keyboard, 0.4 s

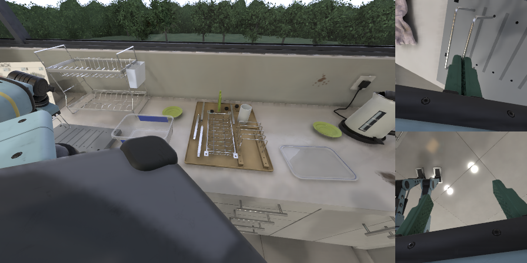R 444 244 -201, 0 100 0, 80 0 -60, 90. L -691 380 470, -46 89 7, 88 46 -13, 3. Base. Head 49 43. Camera 1352, 0 68 73, 100 0 0

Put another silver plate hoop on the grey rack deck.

L> d1 f15 w4 x3
